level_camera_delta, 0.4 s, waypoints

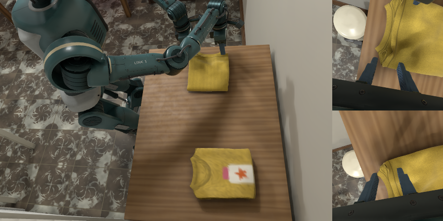R 125 859 724, 15 98 -13, -15 -11 -98, 42. L -14 859 739, 24 96 -14, -9 -12 -99, 43. Base. Camera 921, -14 89 44, 99 16 0

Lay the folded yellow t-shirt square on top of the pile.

R508510497498534508500 L501512499499502515503 B500500500
